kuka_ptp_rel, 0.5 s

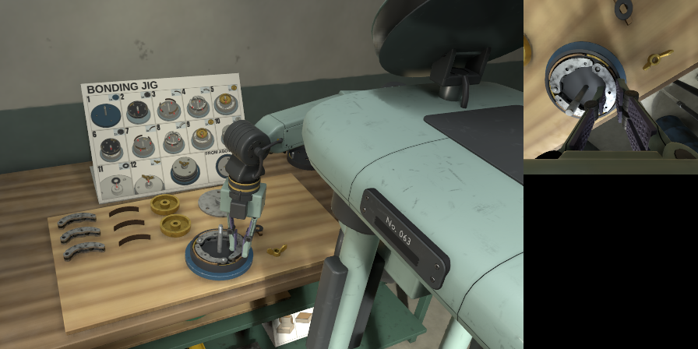R joints 44 107 -75 144 -68 86 135, 459 144 63, 0 -1 -100, -57 -82 1, 16. Torso joints 614. Base. Camera -271 462 726, 77 -37 -52, -39 -92 8

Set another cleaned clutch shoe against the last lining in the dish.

PTP_REL {A1 0.23, A2 -0.06, A3 -0.03, A4 0.11, A5 -0.04, A6 0.01, A7 -0.10}
GRIP(31.3)
